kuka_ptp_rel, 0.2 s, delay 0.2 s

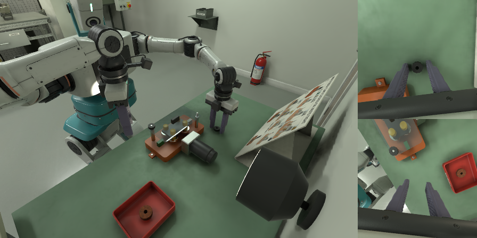R joints 122 51 -94 118 -62 99 30, 355 -201 196, 0 1 -100, 62 -79 -1, 41. L joints 91 18 -94 65 -88 87 118, 571 114 18, 0 0 -100, 95 -32 0, 44. Torso joints 242. Base. Camera 692 -508 575, -35 69 -64, 89 45 -1

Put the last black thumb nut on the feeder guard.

R: PTP_REL {A1 0.28, A2 3.94, A3 0.24, A4 -0.19, A5 -0.62, A6 1.81, A7 -7.13}
L: PTP_REL {A1 -0.10, A2 -0.01, A3 -0.04, A4 -0.02, A5 -0.05, A6 -0.11, A7 -0.01}
SET_torso({t1 1.1})
